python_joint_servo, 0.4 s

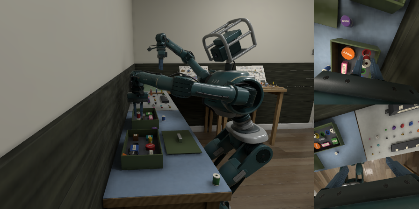R joints 151 54 -117 89 -56 115 -146, 381 -335 319, 0 0 -100, 0 -100 0, 110. L joints 101 13 -93 67 100 -93 146, 541 46 91, 0 0 -100, 100 2 0, 21. Torso joints 247. Base. Camera 506 1009 400, -7 -96 -26, -100 7 0
right.servo_j([2.639, 0.950, -2.036, 1.554, -0.981, 2.015, -2.547])
right.gripper.move(0.110)
left.servo_j([1.761, 0.224, -1.630, 1.175, 1.750, -1.626, 2.542])
left.gripper.move(0.021)
torso.move(0.247)
base.move(0.000, 0.000, 0.000)

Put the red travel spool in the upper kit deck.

left.servo_j([1.702, 0.234, -1.648, 1.199, 1.708, -1.574, 2.552])
left.gripper.move(0.012)
